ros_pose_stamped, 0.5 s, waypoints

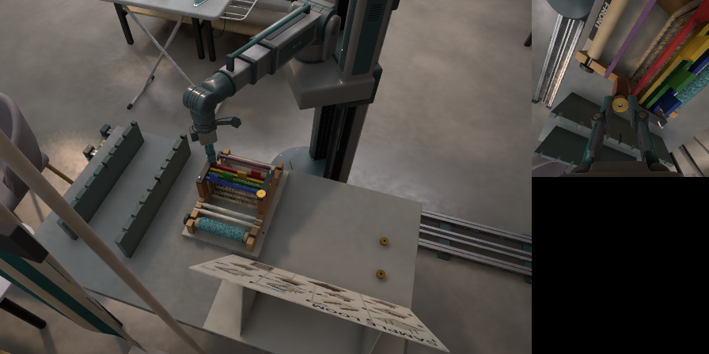R 497 395 178, 0 0 -100, -8 100 0, 24. Base. Camera 491 1188 1109, -13 -58 -81, -97 22 -1
pose: {position: {x: 0.4968, y: 0.3954, z: 0.1779}, orientation: {x: 0.040, y: -0.999, z: 0.000, w: 0.000}}
gripper: {position: 0.0241}
base: {forward: 0.0000, left: 0.0000, turn_left: 0.000}

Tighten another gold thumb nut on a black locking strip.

pose: {position: {x: 0.4967, y: 0.3955, z: 0.1780}, orientation: {x: -0.078, y: -0.997, z: 0.000, w: 0.000}}
gripper: {position: 0.0000}
base: {forward: -0.0001, left: 0.0001, turn_left: 0.000}
